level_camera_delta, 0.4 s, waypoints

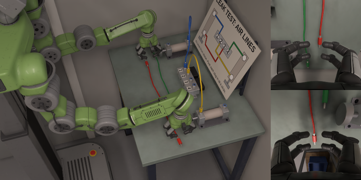R 112 1265 787, 1 100 6, 96 -2 27, 28, tips 19 -22 131, 18 22 131, -18 22 130, -18 -22 131. L -8 1255 1259, 1 100 1, -98 1 -21, 28, tips 19 22 130, 18 -22 130, -18 -22 131, -18 22 131. Base. Camera 1316, -5 77 63, 100 6 0

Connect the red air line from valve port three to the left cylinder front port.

R496512497493497500501i500500500m500500500r500499500 L489523480499500501501i500500500m500500500r500500500 B500500500
